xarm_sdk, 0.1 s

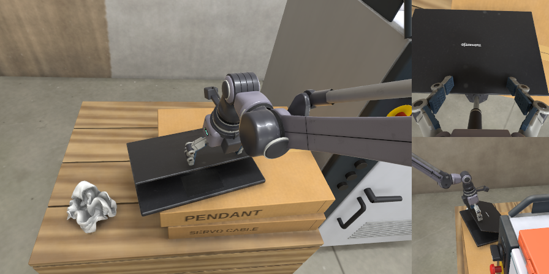R 428 -291 885, 18 -11 -98, -51 -86 0, 106. Camera 223 57 1368, 39 -57 -72, -77 -63 9
arm.set_servo_cartesian([427.8, -291.1, 884.7, 179.8, -12.4, -30.8])
arm.set_gripper_position(850)

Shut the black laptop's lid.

arm.set_servo_cartesian([420.7, -287.2, 865.7, 179.8, -12.1, -30.8])
